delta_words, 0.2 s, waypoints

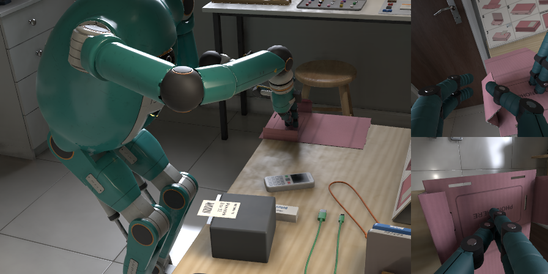R 171 708 1362, 15 93 32, 38 -36 85, 0, tips 0 20 144, 12 24 158, -12 23 157. L 185 648 1497, 92 24 -32, -39 36 -85, 17, tips 0 18 145, 12 -17 147, -12 -16 146. Base. Camera 725, -4 47 88, 100 8 0

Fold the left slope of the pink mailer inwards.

R down 6 near 1 tipnear 1 tipleft 1t500514490i500491499m500487498 L right 10 down 2 near 4 tipnear 6 ccw 2 tipleft 6 open 1t500500500i500500500m500500500 B500500500
